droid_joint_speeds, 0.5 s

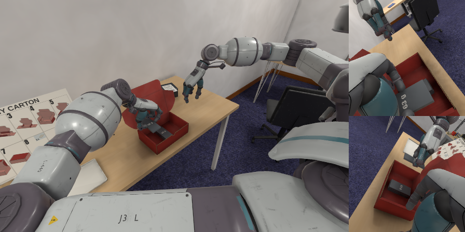R joints 118 50 -90 104 111 -59 -38, 690 -100 994, 0 0 -100, 7 100 0, 30, tips 22 23 153, 22 93 155, 9 54 93. L joints 110 57 -84 104 109 -61 -43, 683 182 957, 0 0 -100, -12 99 0, 25, tips 24 -27 134, 25 -88 135, 9 -56 79. Torso joints 422. Base. Camera 144 453 1480, 62 -48 -62, -62 -78 -1

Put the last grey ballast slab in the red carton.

[0.00, 0.00, 0.00, 0.00, 0.00, 0.00, 0.01, 0.74, 0.000, 0.000, 0.000, 0.000, 0.000, 0.000, 0.000, 0.000, 0.000, -0.10, -0.24, -0.08, -0.05, -0.20, 0.19, 0.16, 0.92, 0.000, 0.000, 0.000, 0.000, 0.000, 0.000, 0.000, 0.000, 0.000, -0.001, 0.000, 0.000, 0.000]
